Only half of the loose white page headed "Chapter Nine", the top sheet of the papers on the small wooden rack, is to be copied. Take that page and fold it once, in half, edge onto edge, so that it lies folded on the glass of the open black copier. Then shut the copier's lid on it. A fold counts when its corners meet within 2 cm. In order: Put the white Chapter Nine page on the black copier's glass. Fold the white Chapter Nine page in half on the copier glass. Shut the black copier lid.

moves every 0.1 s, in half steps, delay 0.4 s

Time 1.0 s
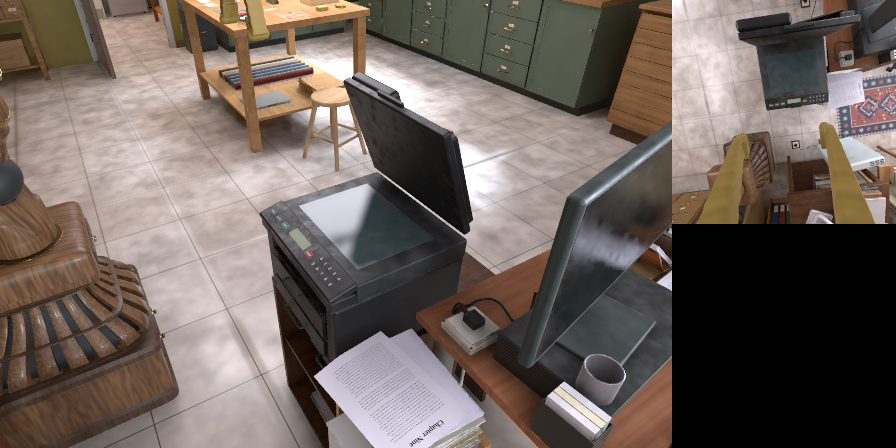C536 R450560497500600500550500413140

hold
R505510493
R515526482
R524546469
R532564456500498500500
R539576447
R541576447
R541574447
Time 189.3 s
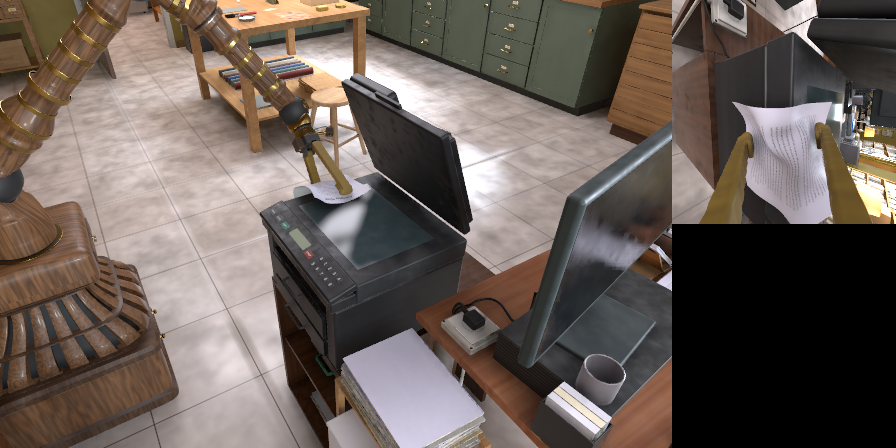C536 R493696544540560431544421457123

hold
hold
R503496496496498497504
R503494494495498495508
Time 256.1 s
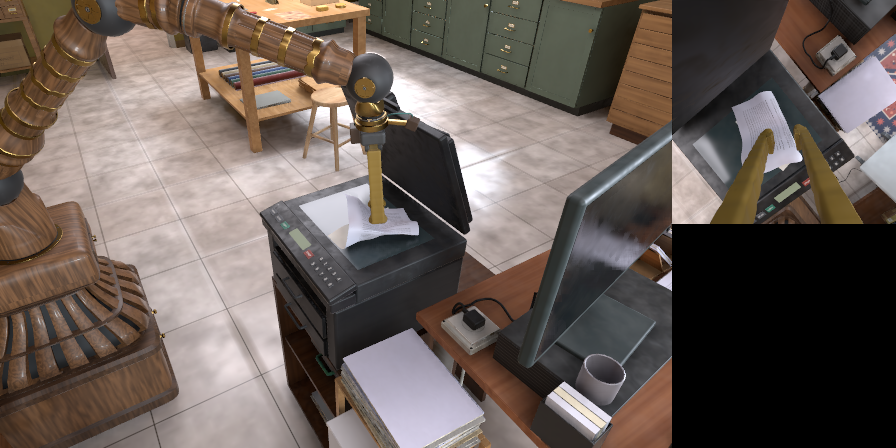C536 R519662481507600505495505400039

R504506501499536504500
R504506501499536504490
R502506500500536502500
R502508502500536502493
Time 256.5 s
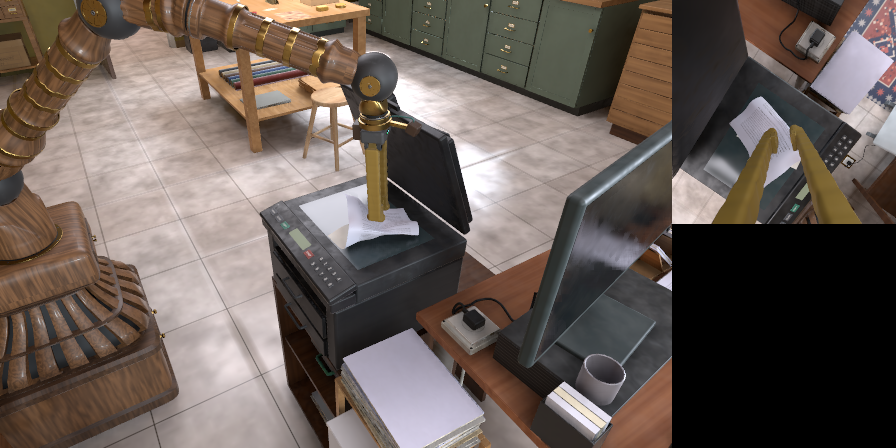C536 R520662481505600503466505406023

R504506501499538504500
R504506501499538504494
R504504501499536504500
R502506500499534504500
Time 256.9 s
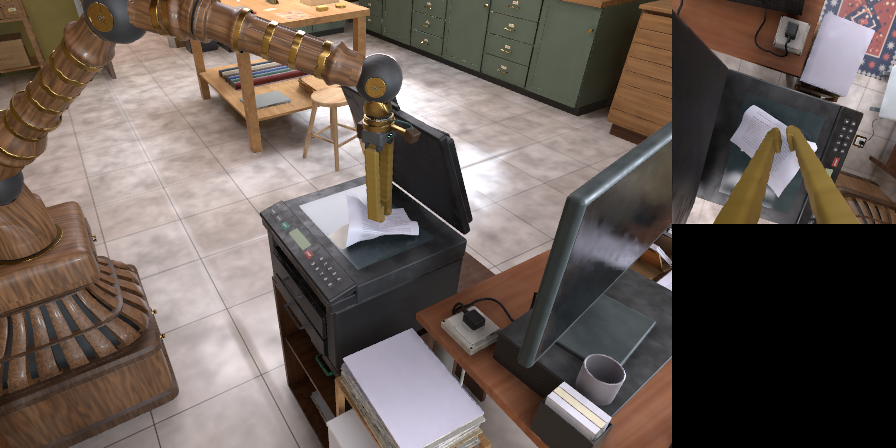C536 R520663482504600501441503419009

R502506500500528502500
R502502502500518500500
R500500502500508500500
hold
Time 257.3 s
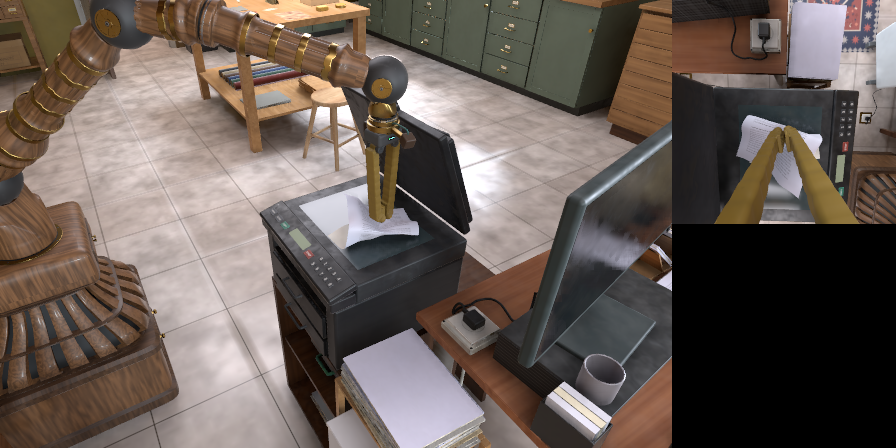C536 R521665482500600501421501439000

hold
hold
R498506498
R496516497
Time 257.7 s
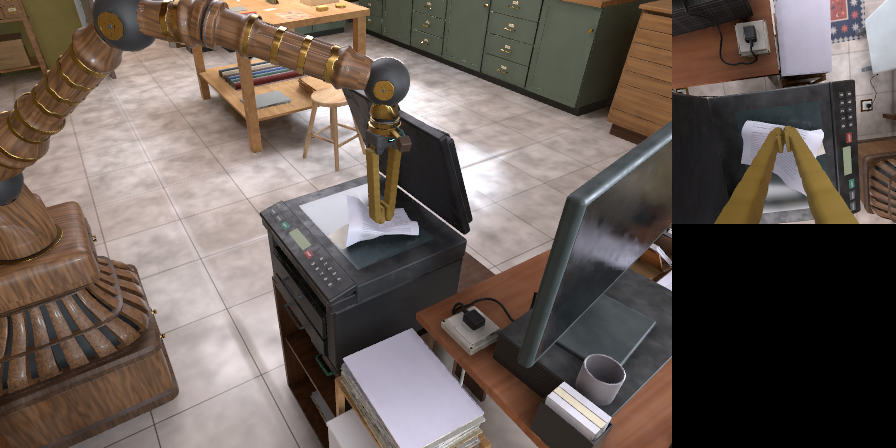C536 R521665482500600500414500449000

R495526495
R493530493
R495530491
R499526490
R502526488
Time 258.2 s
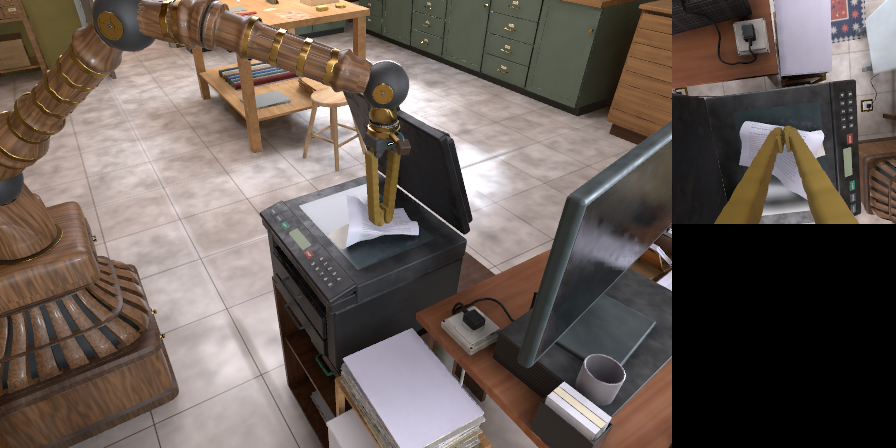C536 R521668482500600500414500449000

R502524488
R501522490
R501520492
R501520492
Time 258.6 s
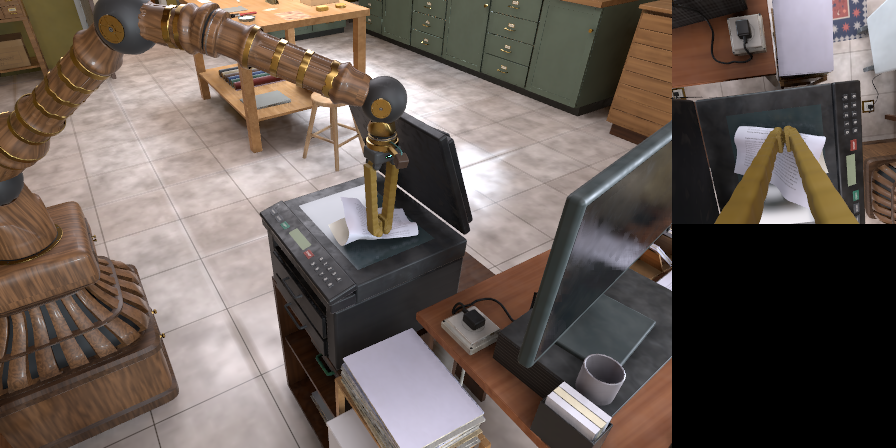C536 R520675479500600500414500449000

R499520492
R499516496
R500512498
R500508498
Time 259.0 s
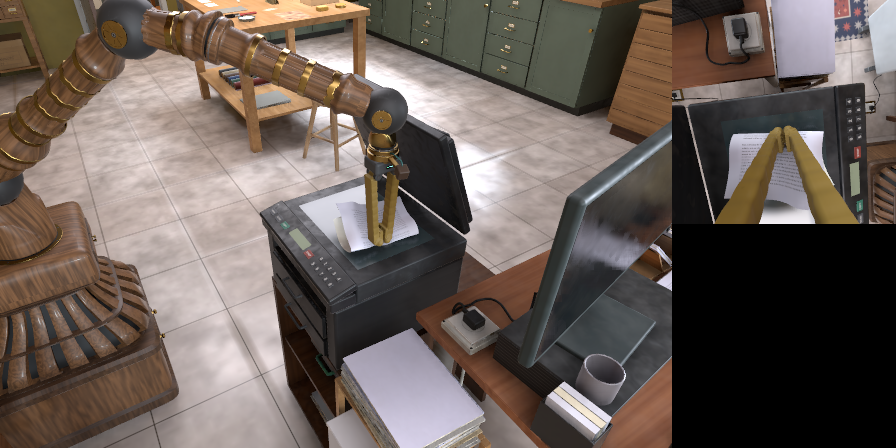C536 R521680477500600500414500449000

R500504498
R500500500
hold
hold
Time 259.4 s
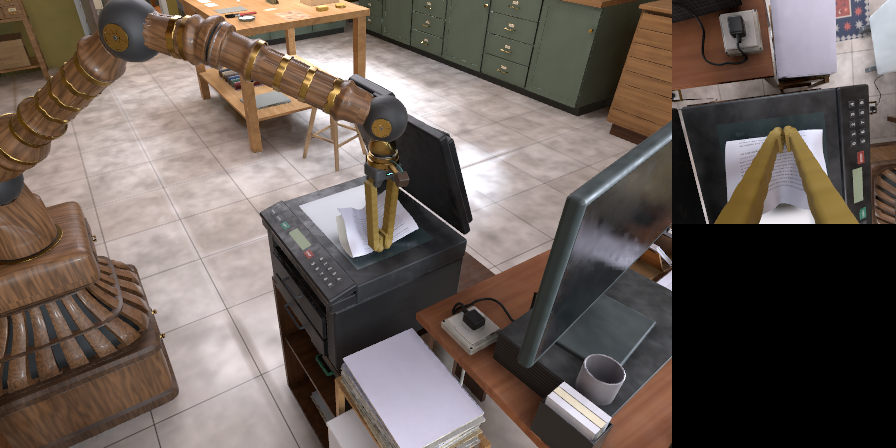C536 R521683476500600500414500449000

R500500500
hold
R501500504
R505498509
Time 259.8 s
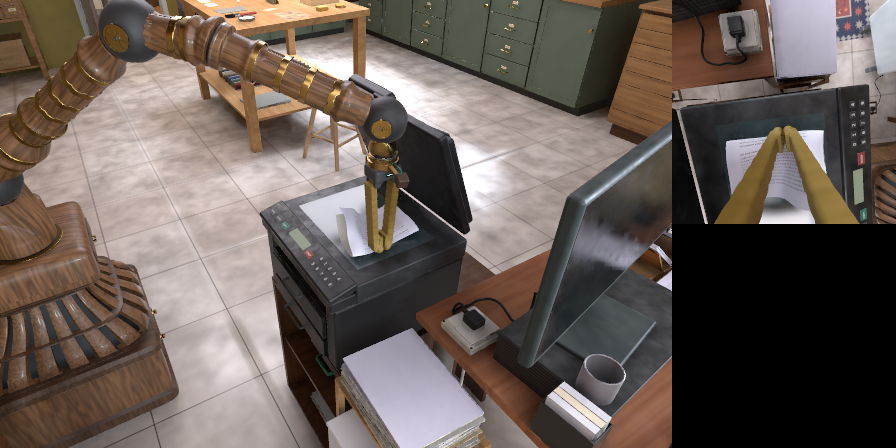C536 R521683476500600500414500449000

R506498513
R506500515500500500512
R506500513
R505498511500500500527
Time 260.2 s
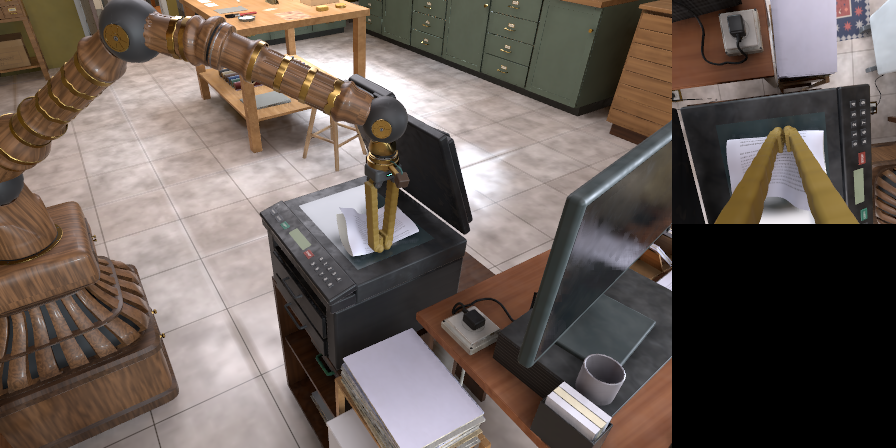C536 R521683477500600500414500449000

hold
R500498502500500500540
R500498500500500500540
R500498500500500500534
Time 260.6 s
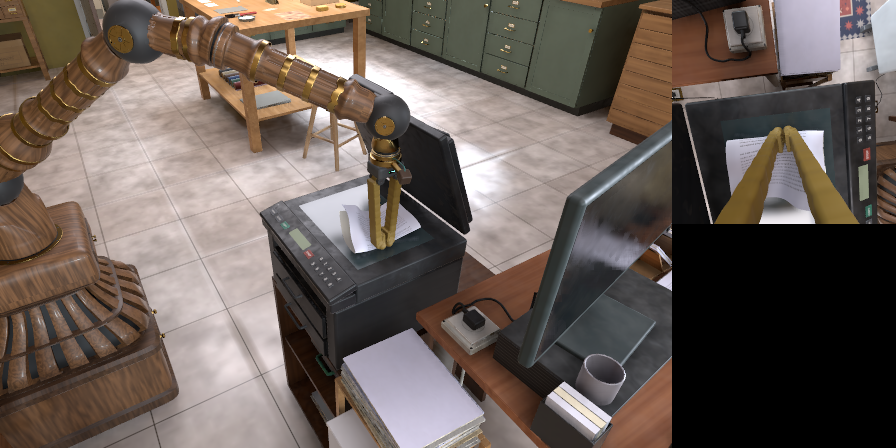C536 R522683480500600500414500449000

hold
hold
hold
R500500500500500500515
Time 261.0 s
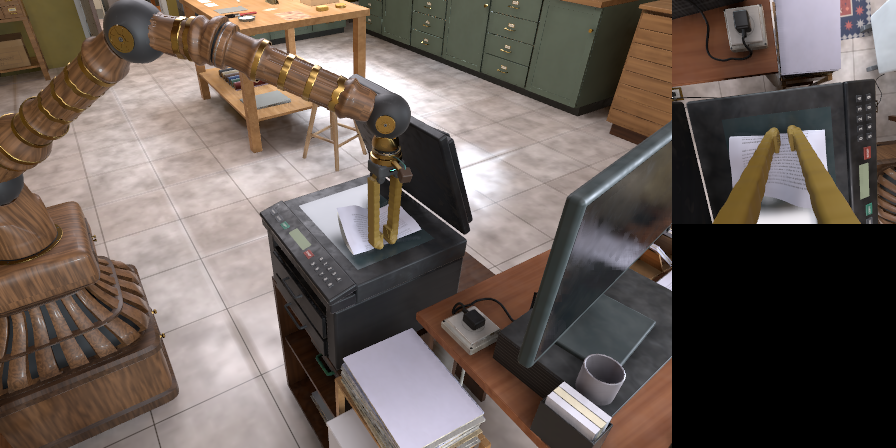C536 R523683480500600500414500449020

hold
hold
hold
R500500500500500500515
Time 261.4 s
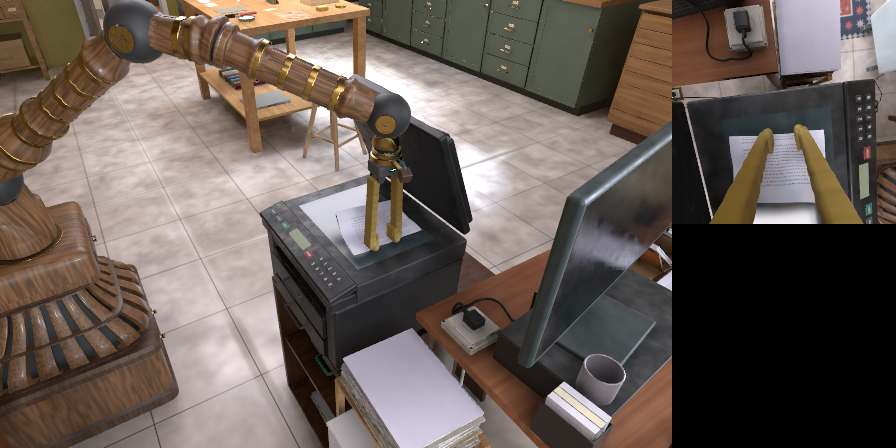C536 R523683480500600500414500449044

hold
hold
hold
R500500500500500500515
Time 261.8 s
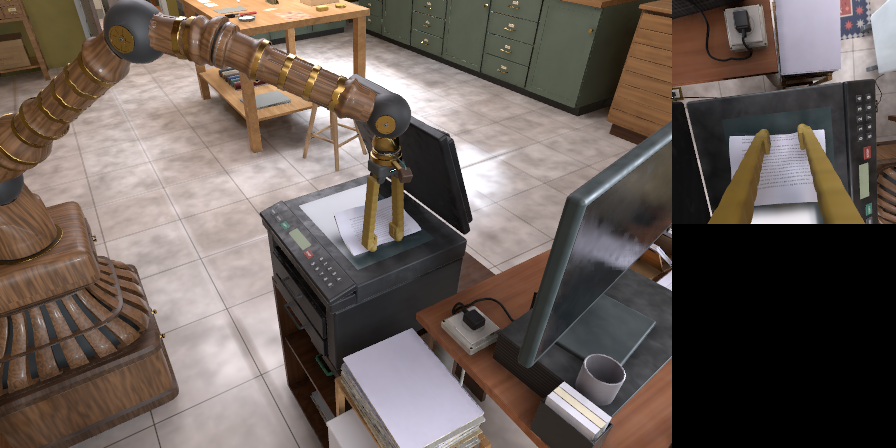C536 R523683480500600500414500449058

hold
hold
R500500500
R500500500500500500516
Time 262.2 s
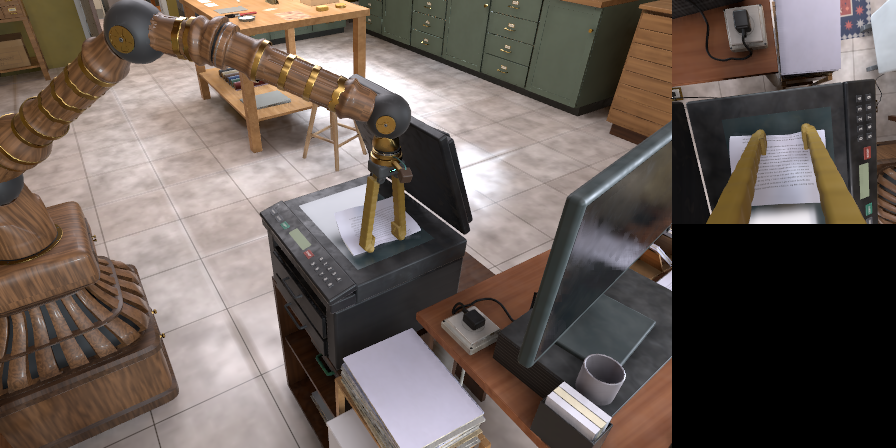C536 R523683480500600500414500449073

hold
R500502500500500500525
hold
R500502500500500500522
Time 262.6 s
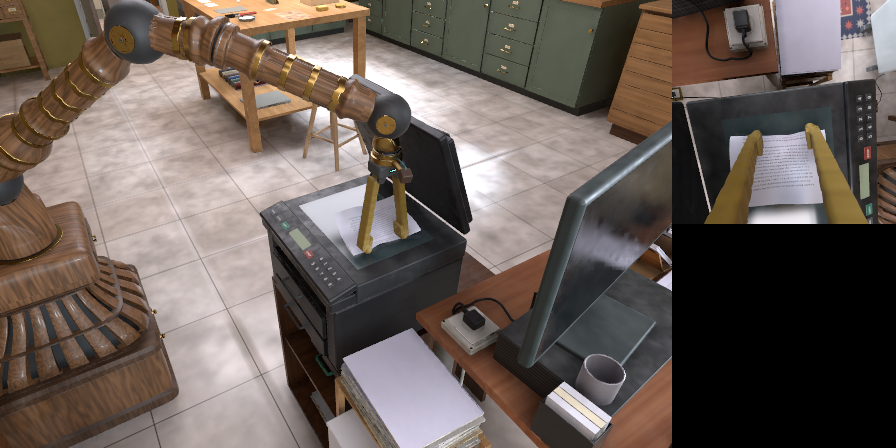C536 R523683480500600500414500449088

R500502500
R500504500500500500519
R498504500
R498504500
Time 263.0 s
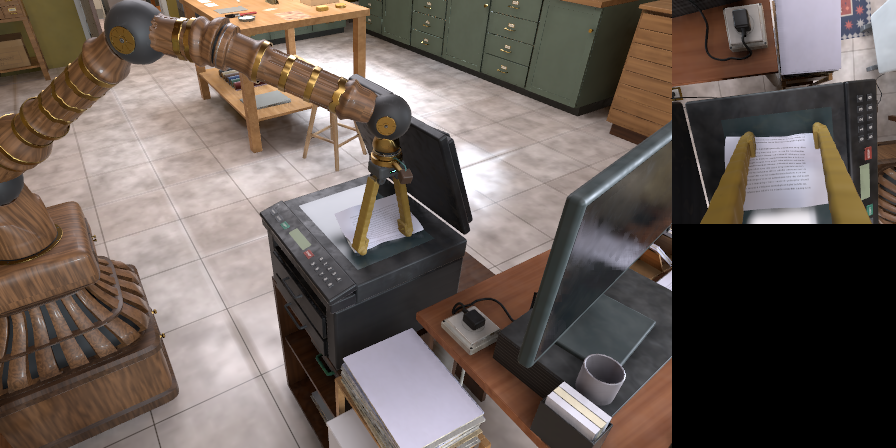C536 R523683480499600500414500449118

R500502500
R500502500
R500502500
hold
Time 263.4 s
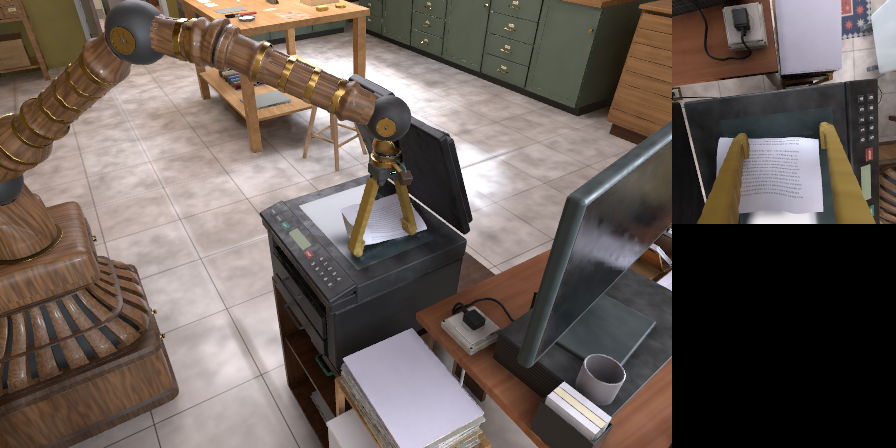C536 R523684480500600500414500449140

hold
hold
hold
hold
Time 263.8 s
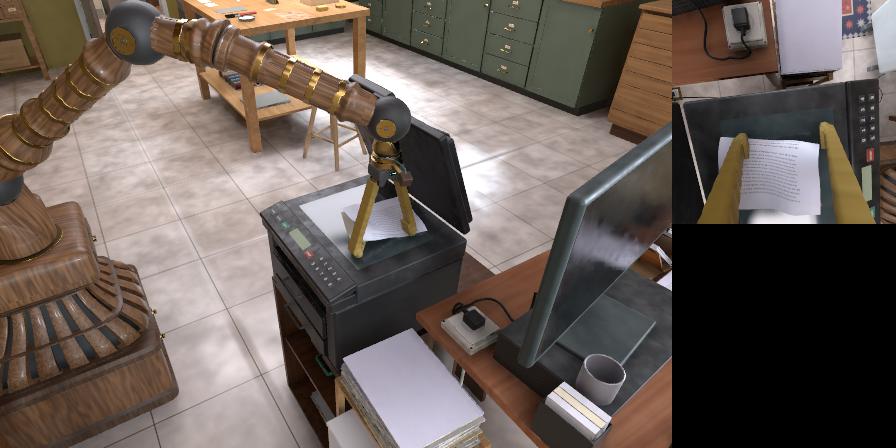C536 R523685480500600500414500449140

hold
hold
hold
hold
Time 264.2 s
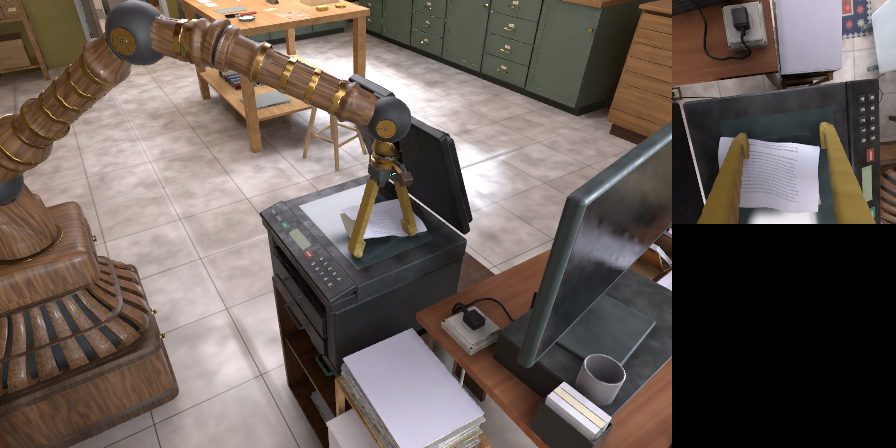C536 R523685480499600500414500449140

hold
hold
hold
hold
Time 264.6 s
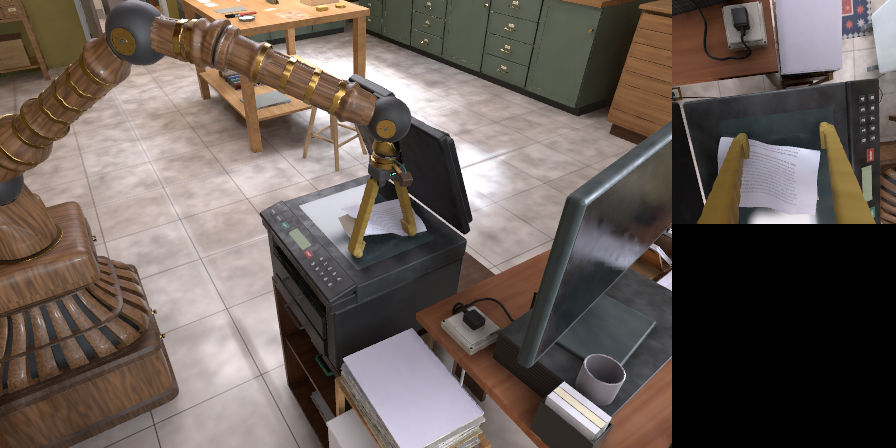C536 R523685480499600500414500449140

hold
hold
hold
hold
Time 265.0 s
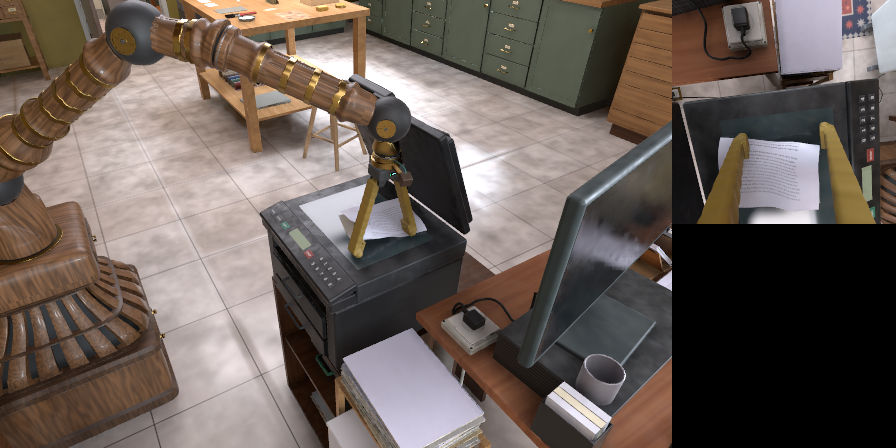C536 R523685480499600500414500449140

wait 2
R496500501
R494502501
R490500503500496500500
R483498506500494500500
R481498506500494500500
R481500506500494500500
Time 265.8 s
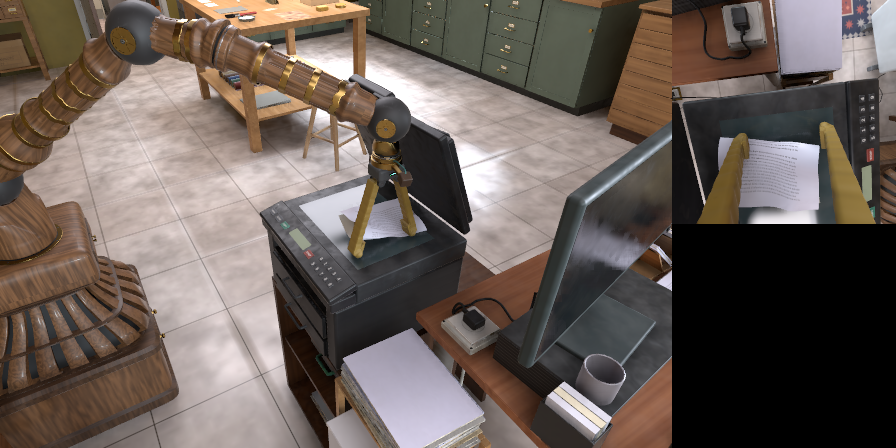C536 R522685480499600500414500449140

R481500506500494500500
R481498506500494500500
R487498504500496500500
R492498503500498500500
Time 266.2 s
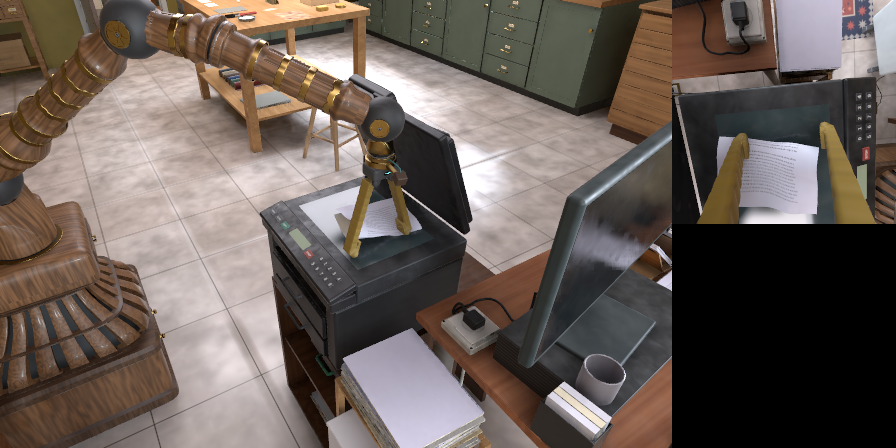C536 R519685481500600500416500446140

R496494501
R498488500
R500480500
R500470500
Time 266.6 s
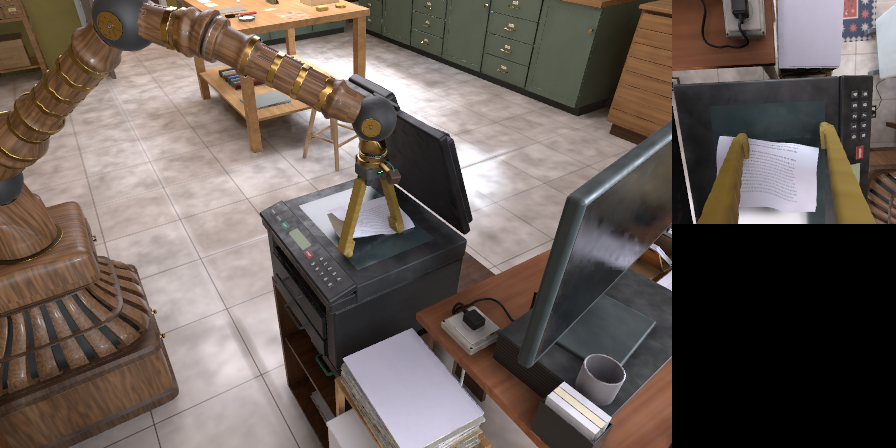C536 R516685482500600500418500442140

R500460500
R500454500
R498458500
R500466500
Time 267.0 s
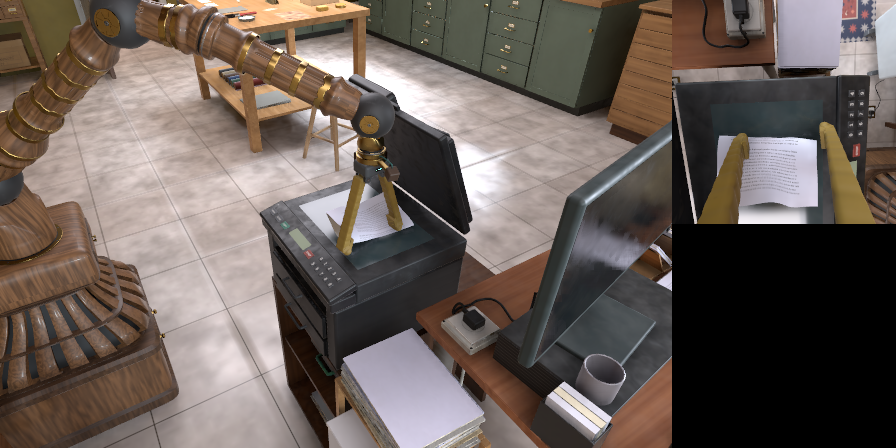C536 R515683482500600500419500442140

R500482500
hold
hold
hold
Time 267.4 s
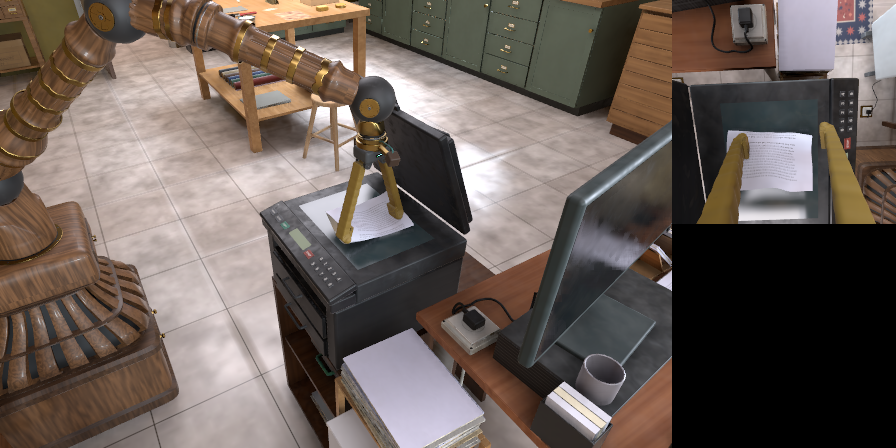C536 R515674482500600500419500442140

R500490500500500500492
R498478500500500500476
R494466501
R491458505502500498460
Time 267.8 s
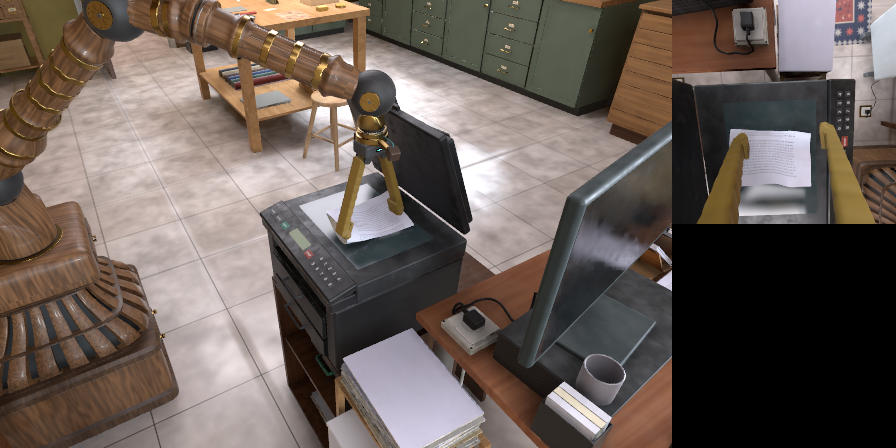C536 R515671482500600500419500442140

R490450515505500495500
R487446522505498491460
R486446528506498489460
R488444531508500489460
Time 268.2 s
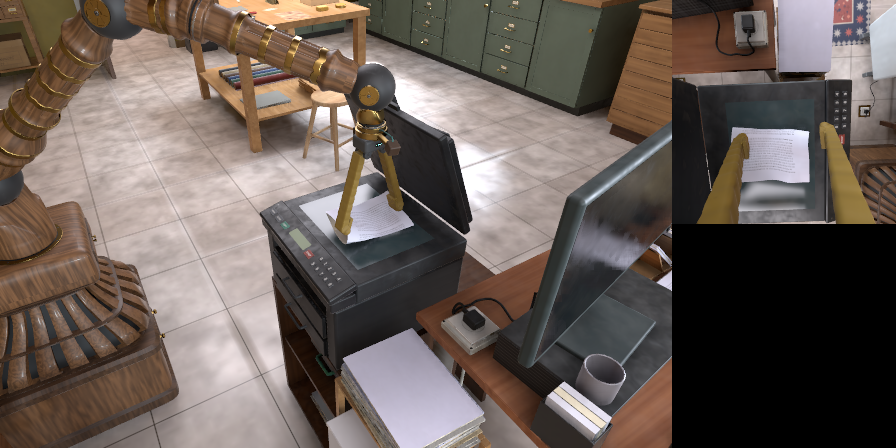C536 R514667483500600500419500442139

R488442531508500489462
R488440533508500489460
R491430539507500491464
R494424546507500493460
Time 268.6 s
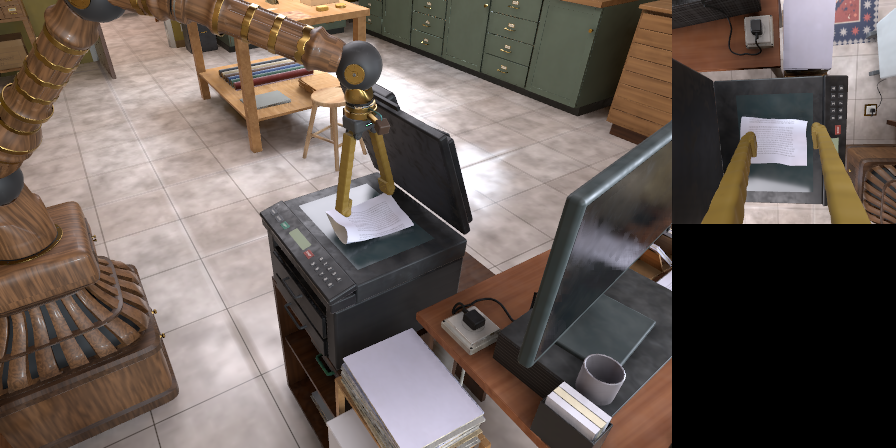C536 R512656487507600504419508441106

R496420548505500493466
R496420548505500493460
R498420546505500493468
R498418546507500491464
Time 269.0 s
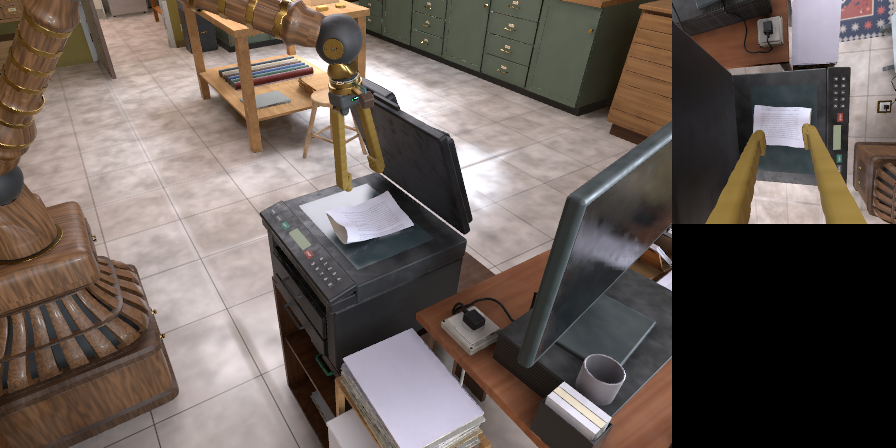C536 R509642495515599509420517442070

R496420548507500491500
R498418546505500493475
R510418544505500495500
R523416541
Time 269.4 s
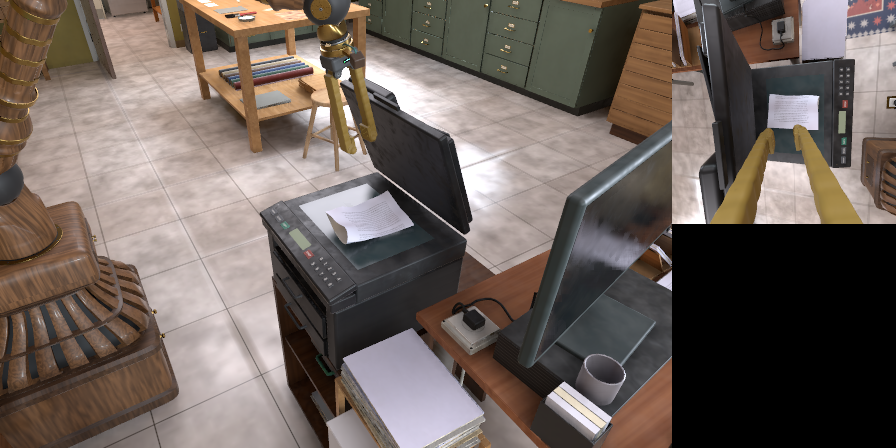C536 R509624505521597512421524443034

R535418541
R547424545
R564448551
R575474554
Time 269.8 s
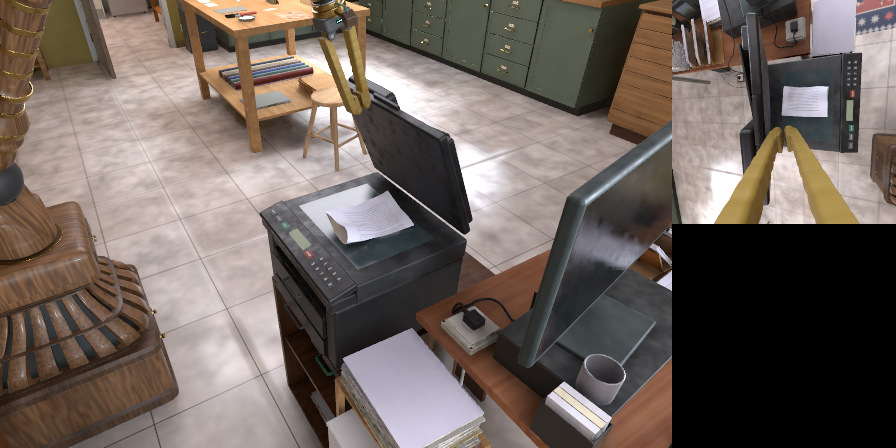C536 R509606516526595515423530444000

R575500556
R568518551
R555538542
R540552532
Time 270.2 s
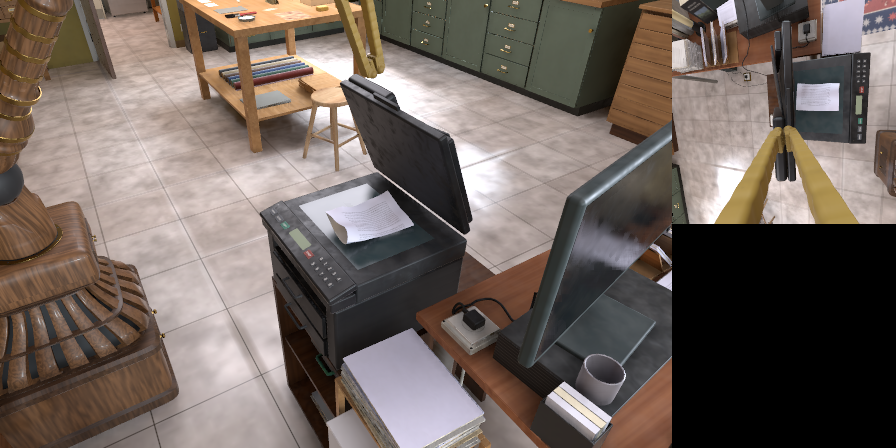C536 R519590526526595515423530444000

R522560517
R509562507
R504548503
R502530502
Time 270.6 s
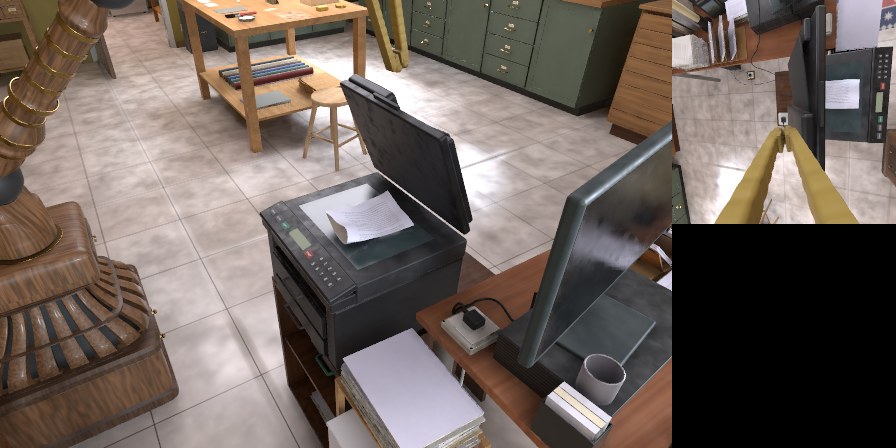C536 R534593537526595515423530444000

R500514500
R500504500
hold
hold
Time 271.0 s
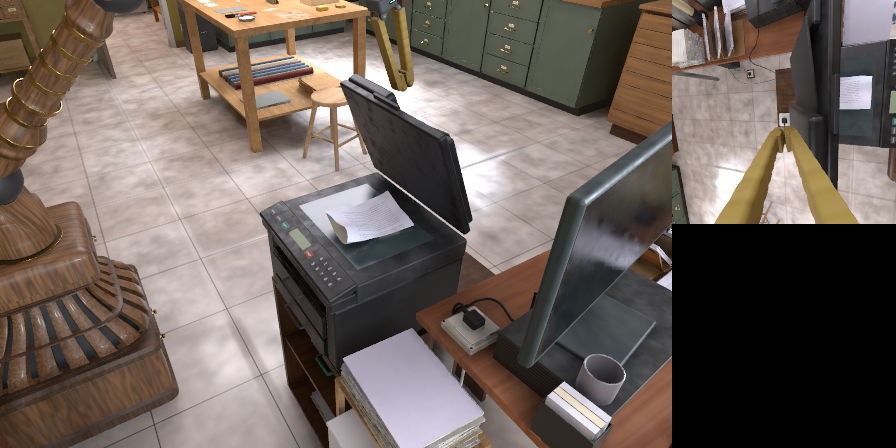C536 R537606539526595516423530444000

R495498509494502497500
R487500520491504495500
R479498534485506490500
R477498539481508487500
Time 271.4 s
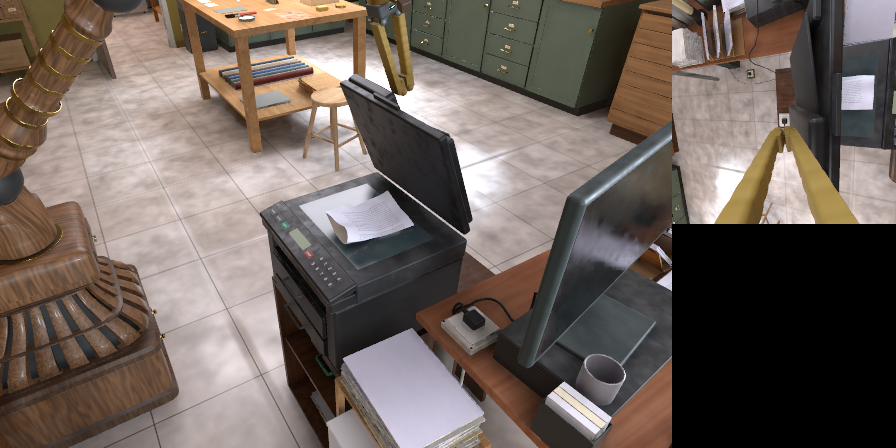C536 R537607539526595516423531444000

R474496547480508487500
R472500545477510489500
R472498545477510489500
R474496543480508487500
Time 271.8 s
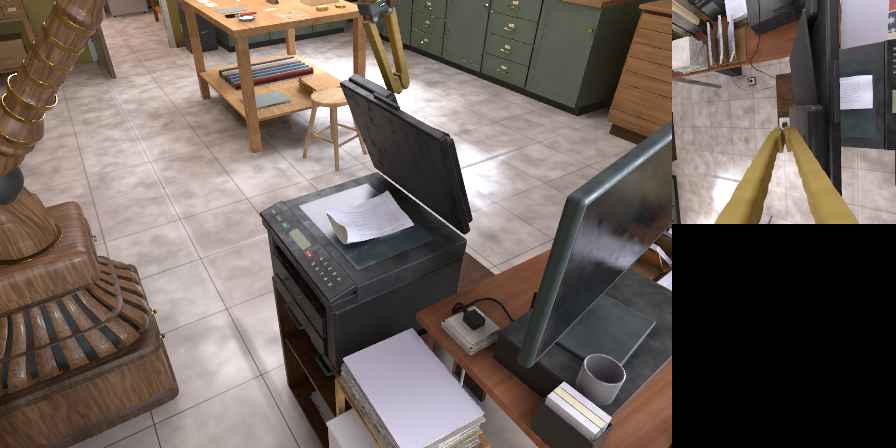C536 R534608545532595507423530444000

R479498534485506490500
R487498522491504495500
R494500511494502497500
hold
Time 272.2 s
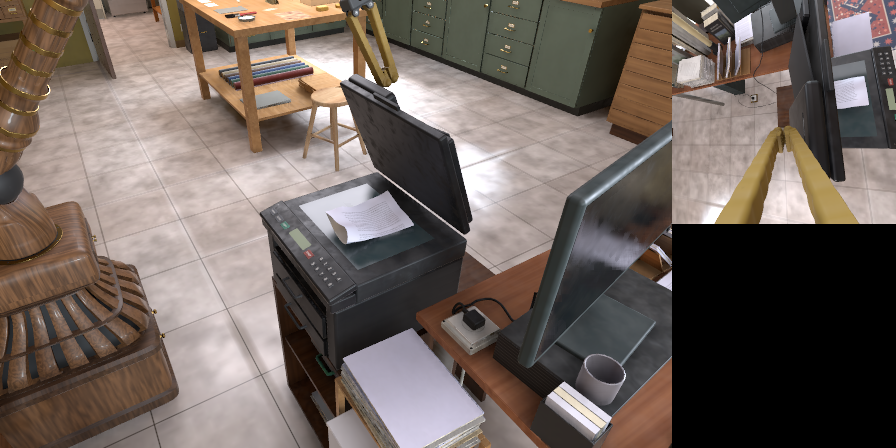C536 R528608555540591490421528445000

hold
hold
R489504519496502501500
R477510539490502501500
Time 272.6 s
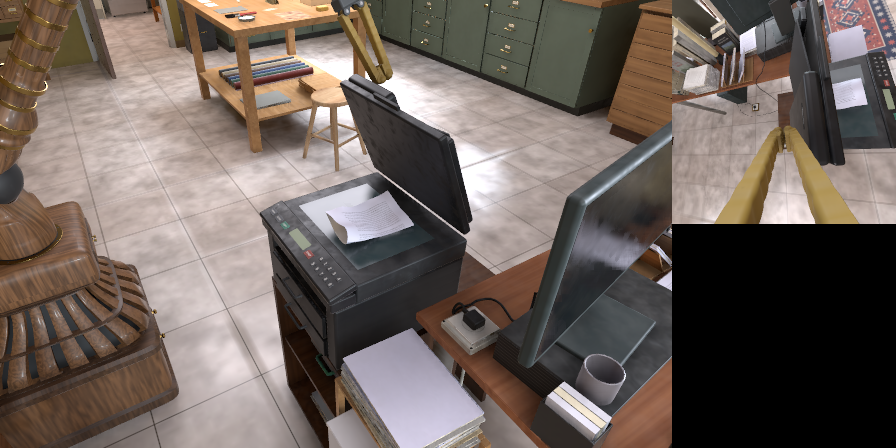C536 R526607559544588482421528445000

R466518562484504498500
R455522577480506499500
R449528578476506499500
R445536563476506499500
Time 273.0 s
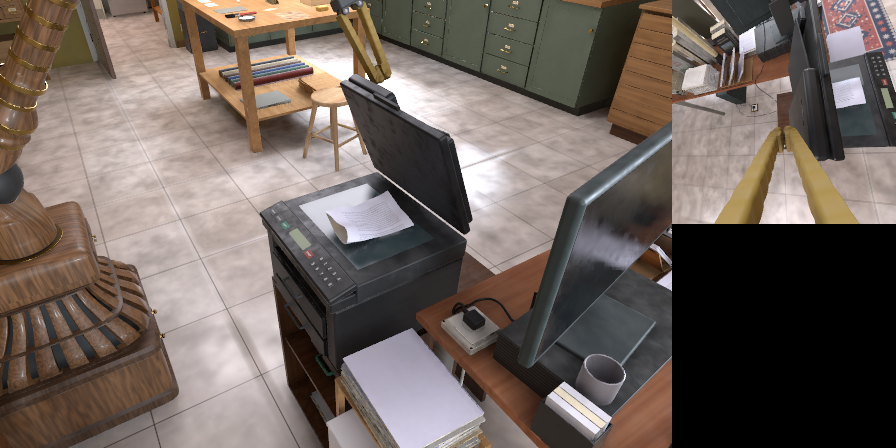C536 R525608562543588480421527445000

R438550524476506499500
R433564487474506501500
R433570471474508501500
R434570469474508499500
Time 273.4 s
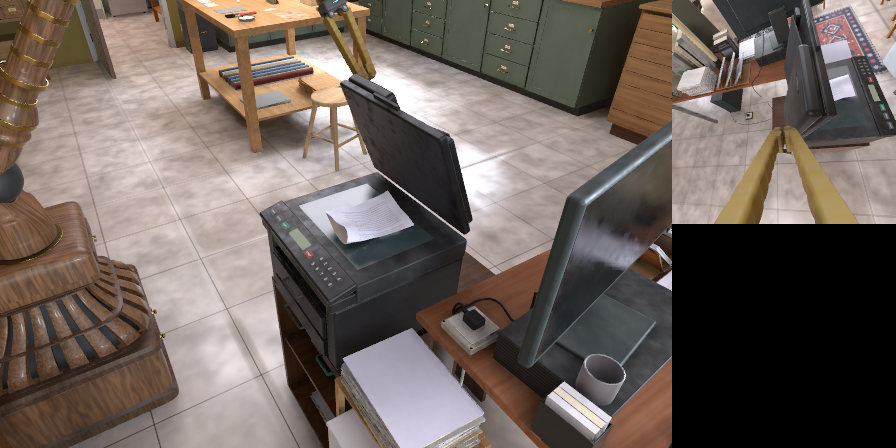C536 R515614578544583465419519444000

R432570469474508501500
R433568471474508501500
R451552477480506501500
R468534486486506500500
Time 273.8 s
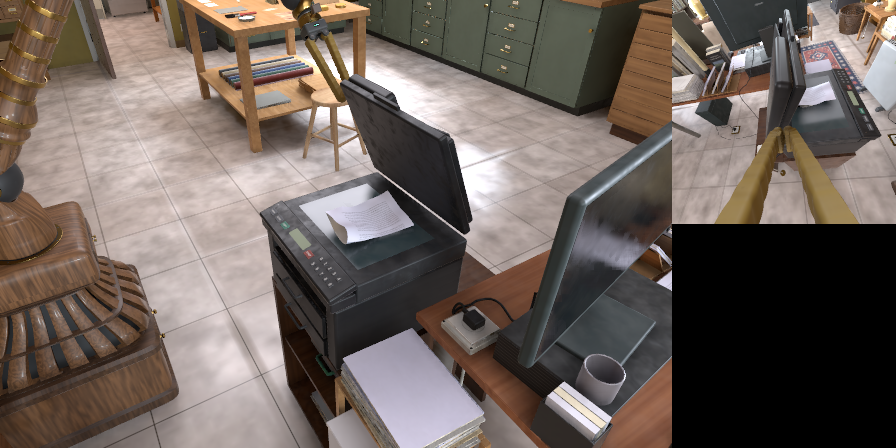C536 R500628575543573447417510445000

R483516492494504501500
hold
hold
R500500500
